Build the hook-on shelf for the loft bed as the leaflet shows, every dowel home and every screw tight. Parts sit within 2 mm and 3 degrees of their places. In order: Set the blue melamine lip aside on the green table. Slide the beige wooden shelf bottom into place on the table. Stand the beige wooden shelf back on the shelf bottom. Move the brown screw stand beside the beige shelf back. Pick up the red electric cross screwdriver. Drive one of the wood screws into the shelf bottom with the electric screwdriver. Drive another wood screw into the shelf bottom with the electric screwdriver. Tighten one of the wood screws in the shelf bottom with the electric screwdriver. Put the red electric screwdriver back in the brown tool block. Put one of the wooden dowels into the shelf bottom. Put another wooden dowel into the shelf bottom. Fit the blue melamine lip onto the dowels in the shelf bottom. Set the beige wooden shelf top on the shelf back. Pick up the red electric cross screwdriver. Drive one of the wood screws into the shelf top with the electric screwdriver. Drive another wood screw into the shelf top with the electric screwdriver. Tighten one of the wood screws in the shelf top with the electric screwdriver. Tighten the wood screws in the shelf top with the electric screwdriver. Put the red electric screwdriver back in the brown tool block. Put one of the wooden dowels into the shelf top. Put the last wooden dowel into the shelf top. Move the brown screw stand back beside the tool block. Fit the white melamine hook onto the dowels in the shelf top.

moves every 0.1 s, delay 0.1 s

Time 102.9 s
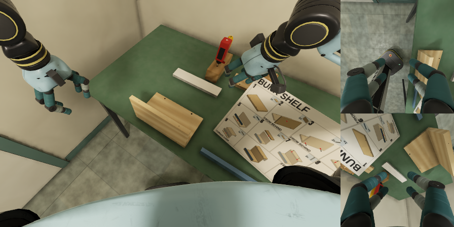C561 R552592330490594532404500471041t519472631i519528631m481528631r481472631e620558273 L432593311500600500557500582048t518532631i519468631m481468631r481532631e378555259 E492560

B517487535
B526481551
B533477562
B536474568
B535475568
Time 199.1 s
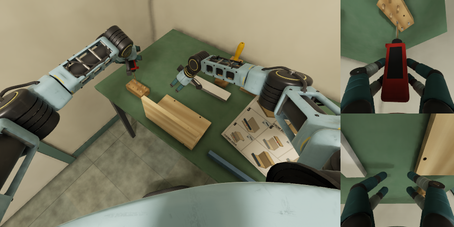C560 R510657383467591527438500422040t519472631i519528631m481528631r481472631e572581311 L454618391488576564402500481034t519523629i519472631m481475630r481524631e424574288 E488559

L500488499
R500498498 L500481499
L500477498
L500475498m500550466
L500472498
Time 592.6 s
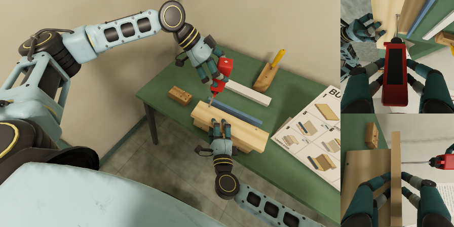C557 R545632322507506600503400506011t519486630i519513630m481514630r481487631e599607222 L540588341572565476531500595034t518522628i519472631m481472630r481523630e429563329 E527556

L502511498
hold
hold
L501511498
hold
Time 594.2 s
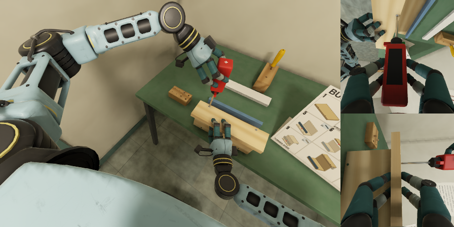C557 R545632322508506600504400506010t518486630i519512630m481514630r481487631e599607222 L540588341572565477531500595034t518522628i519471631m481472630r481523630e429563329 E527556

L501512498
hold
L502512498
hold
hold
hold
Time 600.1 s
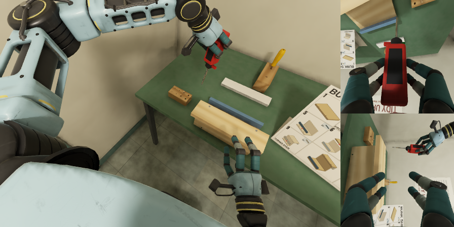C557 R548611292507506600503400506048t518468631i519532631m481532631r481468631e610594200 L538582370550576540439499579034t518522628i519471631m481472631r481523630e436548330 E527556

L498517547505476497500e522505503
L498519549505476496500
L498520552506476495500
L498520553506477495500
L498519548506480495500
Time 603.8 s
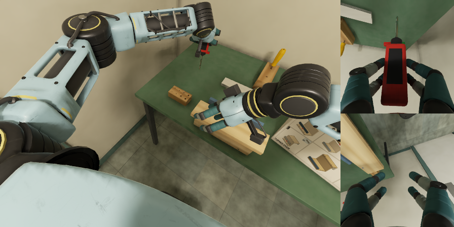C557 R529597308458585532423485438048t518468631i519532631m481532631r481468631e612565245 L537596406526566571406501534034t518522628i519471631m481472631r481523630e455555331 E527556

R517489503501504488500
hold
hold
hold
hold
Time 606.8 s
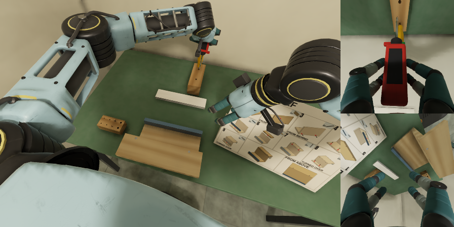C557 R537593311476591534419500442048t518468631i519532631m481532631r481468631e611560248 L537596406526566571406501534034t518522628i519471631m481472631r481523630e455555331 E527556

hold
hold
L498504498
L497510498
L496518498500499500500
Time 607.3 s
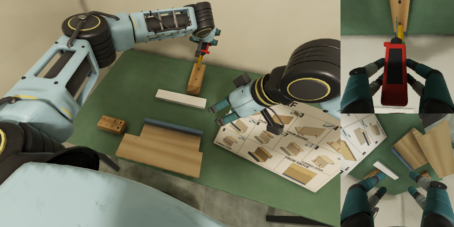C557 R537593311476591534419500442048t518468631i519532631m481532631r481468631e610560248 L537596406526566571406501533034t518522628i519471631m481472631r481523630e455555331 E527556

L496522499
L496524499501499500500
L497522500
L497520499
L498516499
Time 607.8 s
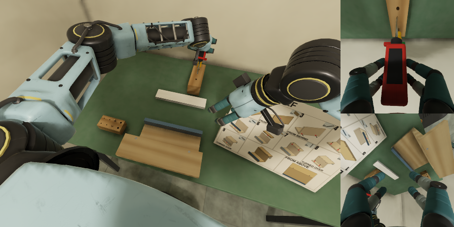C557 R537593311476591534419500442048t518468631i519532631m481532631r481468631e610560248 L536606407525565571405501532034t518522628i519471631m481472631r481523630e455559331 E527556

L499513498t500465481m500553465r500451464
L499509498
L500505498
hold
hold
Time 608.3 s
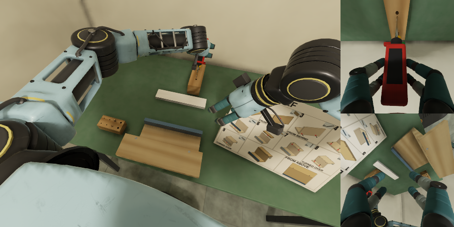C557 R537593311476591534419500442048t518468631i519532631m481532631r481468631e611560248 L536611407525565572405501532034t518522628i519471631m481472631r481523630e455562331 E527556

hold
L499499497
L499500497
L499503496
L499505496
L499507497
L498507498
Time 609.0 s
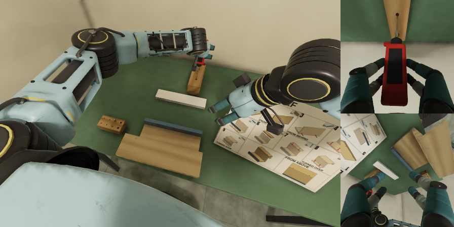C557 R537593311476591534419500442048t518468631i519532631m481532631r481468631e611560248 L536613406525565571405501532034t518522628i519471631m481472631r481523630e455563330 E527556

L498507498
L499507497
L499507497
L500505498
L500503498
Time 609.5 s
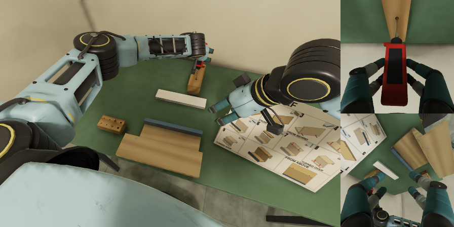C557 R537593311476591534419500442048t518468631i519532631m481532631r481468631e611560248 L535616406525565572405501532034t518522628i519471631m481472631r481523630e455564330 E527556

L500500498
hold
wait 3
L499503498
L499510499
L499518498
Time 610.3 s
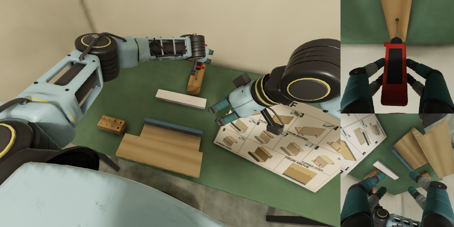C557 R537593311476591534419500442048t518468631i519532631m481532631r481468631e611560248 L535618406525565572405501532034t518522628i519471631m481472631r481523630e455565330 E527556

L499523498e509509498
L499524498
L499521499
L499514498
L499508498
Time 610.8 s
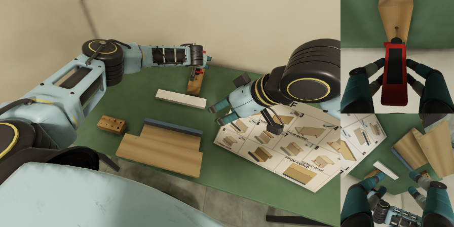C557 R537593311476591534419500442048t518468631i519532631m481532631r481468631e610560248 L535627406525565572405501533034t518522628i519471631m481472631r481523630e458569329 E527556

L499503498
hold
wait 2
Lt500472487i500546476m500544477r500459476
Lt500490497i500517496m500517496r500484495
Lt500501500i500499500m500499500r500501500
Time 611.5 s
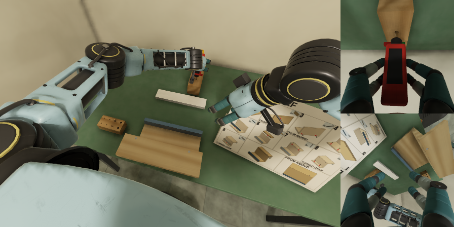C557 R537593311476591534419500442048t518468631i519532631m481532631r481468631e610560248 L535630406525565572405501532035t518522628i519471631m481471631r481523630e458570329 E527556

Lt500503500i500497500m500497500r500503500
Lt500505500i500496500m500496500r500505500
L500499499t500519501i500484499m500484499r500520500
Lt500519502m500485500
Lt500513502i500491500m500491500r500514500
Li500498500
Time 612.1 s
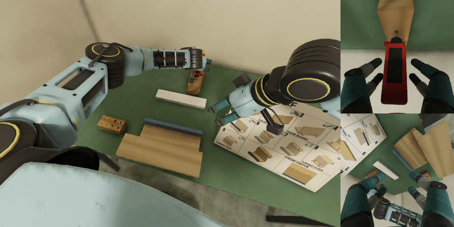C557 R537593311476591534419500442048t518468631i519532631m481532631r481468631e611560248 L535629407525565572405501532065t518539630i519458631m481458631r481539631e459570329 E527556

hold
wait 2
L498492494
L496485489t500501500
L494472481
L492462474
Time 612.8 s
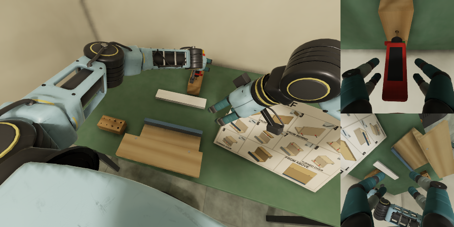C557 R537593311476591534419500442048t518468631i519532631m481532631r481468631e610560248 L535628405525565572405501533072t518544631i519455631m481456631r481544631e457569329 E527556

L490452469
L489447467e472474503
L490451470
L491460474
L494475483
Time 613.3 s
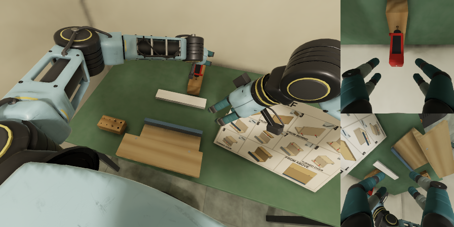C557 R537593311476591534419500442048t518468631i519532631m481532631r481468631e611560248 L531608393525565572405501533073t518544631i519455631m481456631r481544631e444559331 E527556

hold
hold
hold
B499500501
B492500504
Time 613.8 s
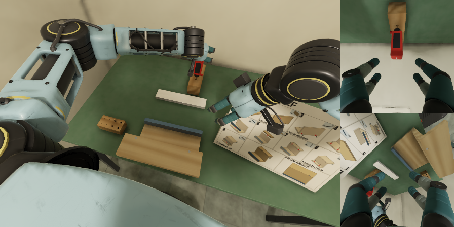C557 R537593311476591534419500442048t518468631i519532631m481532631r481468631e611560248 L530604390525565572405501533073t518544631i519455631m481456631r481544631e442558331 E527556

B478499512
B461497520
B449496527
B441496531
B440496532
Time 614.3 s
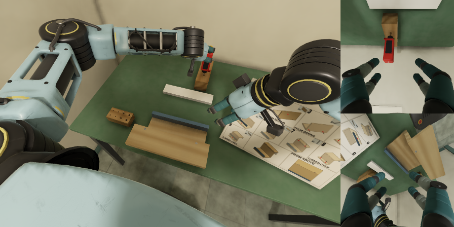C557 R537593309476591534419500442048t518468631i519532631m481532631r481468631e610560246 L529604388525565571405501532073t518544631i519455631m481456631r481544631e441557329 E527556

B444496530
B454497524
B467498517
B484499509
hold
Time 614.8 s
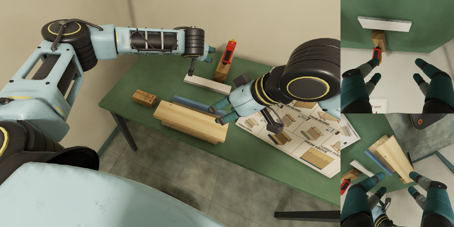C557 R538593312476591535419501442048t518468631i519532631m481532631r481468631e612560250 L530603391525565572405501533073t518544631i519455631m481456631r481544631e444558333 E527556

hold
hold
hold
hold
hold
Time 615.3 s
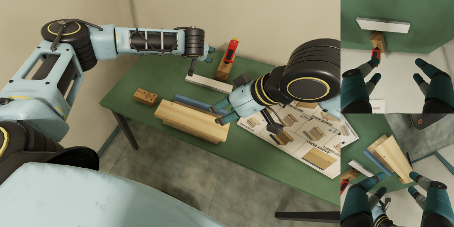C557 R537594311476591534419500442048t518468631i519532631m481532631r481468631e610560247 L530604390525565571405501532073t518544631i519455631m481456631r481544631e442558330 E527556

hold
hold
hold
hold
hold
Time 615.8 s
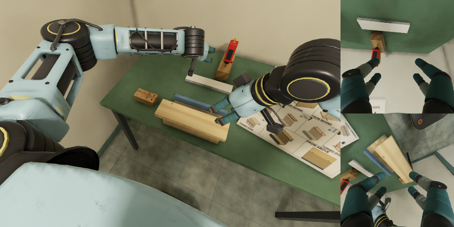C557 R537593311476591534419500442048t518468631i519532631m481532631r481468631e610560248 L530604390525565571405501532073t518544631i519455631m481456631r481544631e442558331 E527556

hold
R491504504i500498500m500499500r500502500 L494494500502503503500t500498500i500503500m500503500r500497500
R482509511t500509499i500486497m500486497r500514497 L487489501503506507500t500493500i500511500m500511500r500489500
R468515520t500504500i500495500m500495500r500505500 L478481502505510511500t500495500i500508500m500508500r500491500
R459518525t500511500i500489500m500489500r500511500 L471477503506513514500t500485498i500521497m500522497r500478497
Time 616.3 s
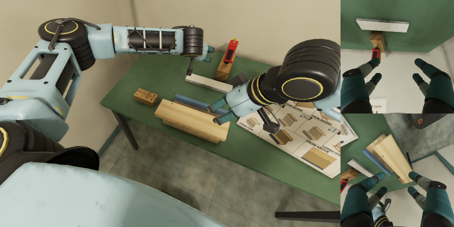C557 R535595312476591534419500442043t518470630i519529631m481529631r481471631e609561250 L528602390525565572406498535067t518542631i519459631m481459631r481541631e440557331 E527556

R453521528t500510501i500490501m500490501r500510501 L468474503507515516500t500499500i500498500m500498500r500502500
R451522529501499500500t500504501i500496501m500497501r500504501 L468474503508516517500t500501500i500497500m500496500r500505500
R451523529t500504500i500495500m500496500r500504500 L470474503508516518500r500509501
R452523529t500505500i500495500m500495500r500505500 L471476503508516518500t500499500i500499500m500498500r500502500
R453523529m500495500 L471478503508516518500t500499500
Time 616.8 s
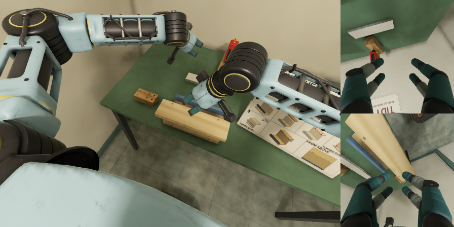C557 R517603324476591533419500441021t518480631i519518631m481519631r481482631e594564265 L516592392526563573419473552056t518537631i519464631m481464631r481536631e429551328 E527556

R455524528t500505500i500495500m500495500r500505500 L471480502508516517500
R464525522t500505500i500495500m500495500r500505500 L471481502508516517500t500494499i500510499m500511499r500490499
R476526513t500505500i500495500m500495500r500505500 L473484501508515518500t500496500i500504500m500505500r500496500
R489523505t500505500i500495500m500495500r500505500 L475486501509515518500t500488498i500517497m500517497r500483497
R497519500t500505500i500495500m500495500r500505500 L477489500509515518500t500498501i500501501m500501501r500499501
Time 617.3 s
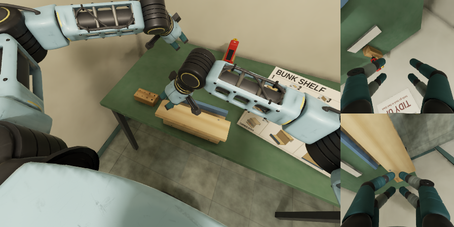C557 R501614335476591533419500441005t518489631i519510631m481511631r481489631e577568273 L504584393528561574443449564046t518532630i519470631m481470630r481531630e418548323 E527556

R500511499t500505500i500495500m500495500r500505500 L477491500509515518500t500494500i500509499m500509499r500491499
Rt500505498i500493497m500493497r500507497 L477493500509515518500t500501501i500498501m500498501r500502501
R500501499t501516491i500475485m500476486r500524486 L477495500509515518500i500497501m500497501r500502501
Rt501528481i500460467m500461468r500539468 L478497499508515518500t500500501i500499501m500499501r500501501
Rt500533473i500454453m500455454r500545454 L479499498508515518500t500499500i500499500m500499500r500501500e485499488
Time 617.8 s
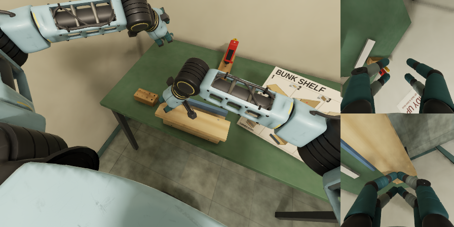C557 R499619336476591534419500441000t518495630i519505631m481506631r481495631e575570273 L494581394529559576474429565036t518527631i519475631m481475631r481525630e409548318 E527556

R501500498500499500500i500455453e500497501 L481501497509514518500t500499500i500501500
L482503497509514518500t500494498i500509498m500509498r500491498
Rt500531475 L481506497509514518500t500496500i500504500m500504500r500496500
L482508496509515518500t500490497i500515495m500515496r500486496
L483510496509515518500t500498501i500501501m500501501r500499501
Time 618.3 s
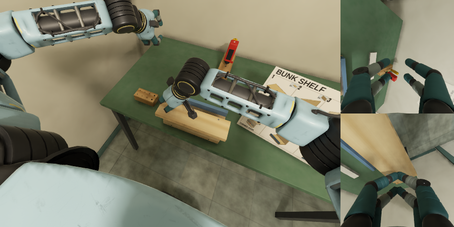C557 R499619336475591534420501440000t518496629i519505631m481505630r481496630e576569273 L486581394530557577507419558027t518523630i519479630m481479630r481521630e403549313 E527556

L484512496509514519500t500494498i500511497m500510497r500490497
R501499499 L485514496509514519500t500500501i500497502m500497502r500502502
L486516495509514519500t500496499i500507498m500507498r500493498
L488518494509514518500t500500502i500496502m500496502r500503502
L488520493509514518500t500497500i500506499m500506499r500495499
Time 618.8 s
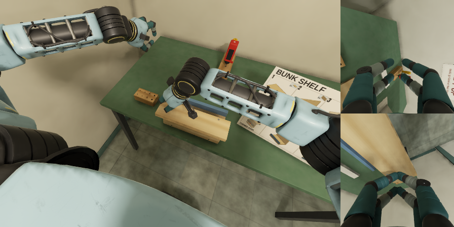C557 R499619336475591534420500440000t518496629i519505631m481505630r481496630e576569273 L479587392531555578540418541015t518517630i519486629m481486629r481515629e398552308 E527556

L488522494509513518500t500501501i500496502m500496502r500503502
L489524493510513519500
L491526493510513519500t500501501m500496502
L492528492509514519500
L492529492509514519500
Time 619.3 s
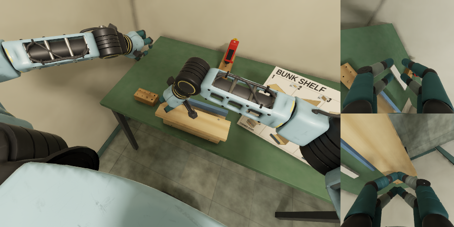C557 R500619336475591534420500440000t518496629i519505631m481505630r481496630e576569273 L474597390532552579567429520016t518517631i519484631m481484631r481515631e394555304 E527556

L493533492509513519500
L494534492510513519500
L495537492510513518500
L495539491510513519500
L495541490510513519500
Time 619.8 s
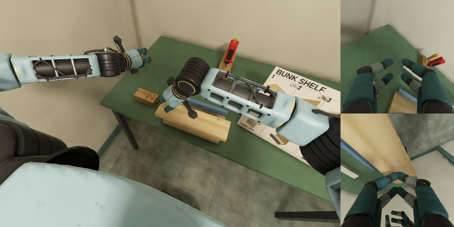C557 R500619336475591534420500440000t518496629i519505631m481505630r481496630e576569273 L471612388534550580587451494017t518516631i519484631m481483632r481516631e394558303 E527556

L497542488510513519500
L498545488510513519500
L499547489510512519500
L499551489509512519500
L500551489509512518500
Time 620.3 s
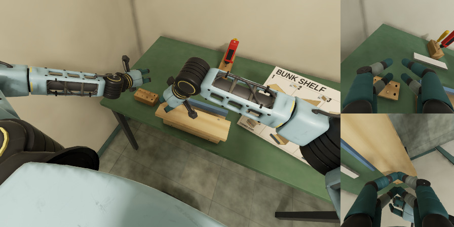C557 R500619336475591534420501440000t518496629i519505631m481505630r481496630e576569273 L470629384535548581594476474017t518516631i519484631m481483632r481516631e396560306 E527556

L500550489508510515500
L500547491506507511500
L500537493503504507500
L500526495
L500514497
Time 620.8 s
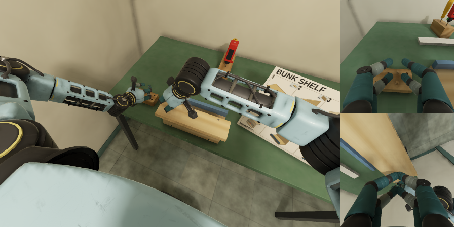C557 R500619336475591534420501440000t518496629i519505631m481505630r481496630e576569273 L469650381536546581592499460017t518516631i519484631m481483632r481516631e404567313 E527556

hold
L500501499500500500500
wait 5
R501499498 L501498499
hold
hold
R501499499 L500499499
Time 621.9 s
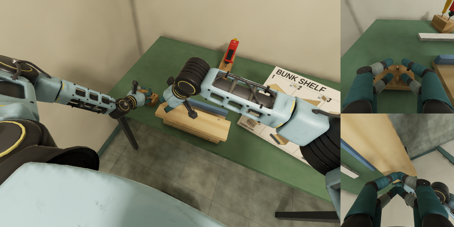C557 R500619336475591534420500440000t518496629i519505631m481505630r481496630e576569273 L469653380536547581592500460017t518516631i519484631m481483632r481516631e406568314 E527556

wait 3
L501500499
L501502499
L501504499
L500505498
L500505498
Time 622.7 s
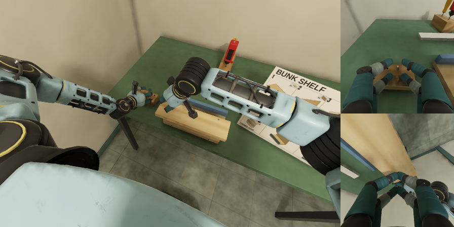C557 R500619336475591534420500440000t518496629i519505631m481505630r481496630e576569273 L469654381536547581592500460017t518516631i519484631m481483632r481516631e406569315 E527556

L501503498
L501502499
hold
hold
hold
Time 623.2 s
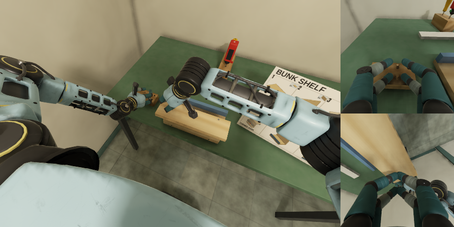C557 R500619336475591534420500440000t518496629i519505631m481505630r481496630e576569273 L469656380536547581592500460017t518516631i519484631m481483632r481516631e407570315 E527556

hold
L501499499
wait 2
L501499498
Lt500495500i500505500m500506500r500495500
hold
Lt500494500i500505500m500506500
Lt500494500i500505500m500506500r500495500
Lt500494500i500505500m500506499r500495500
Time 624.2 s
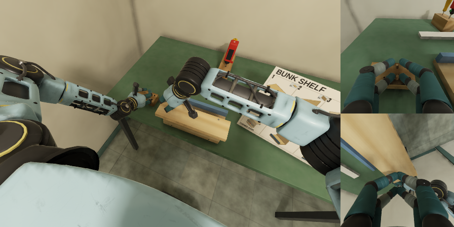C557 R500619336475591534420500440000t518496629i519505631m481505630r481496630e576569273 L470656380536547581592500460004t518510631i519489631m481489632r481511631e407570315 E527556

Lt500494500i500505500m500501499r500501500
Li500505500r500501500
Lt500498499i500503499m500507498r500495498
Li500503498m500507498
Lt500497498i500504498m500507498r500493498
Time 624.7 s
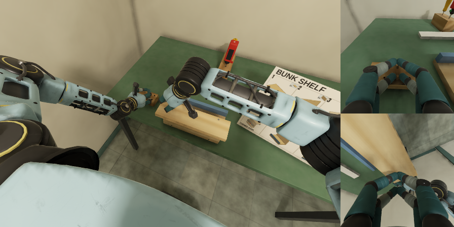C557 R500619336475591534420500440000t518496629i519505631m481505630r481496630e576569273 L470656380536547581592500460000t518506632i519492632m481491632r481511631e407570315 E527556

hold
hold
L500497499
L500493499
L501486499
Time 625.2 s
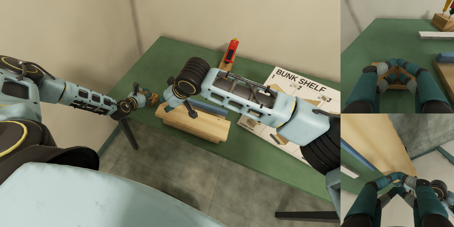C557 R500619336475591534420500440000t518496629i519505631m481505630r481496630e576569273 L470656380536547581592500460000t518505631i519492631m481491632r481511632e407570315 E527556

L501480499
L501478499
L500480499
L500486499
hold
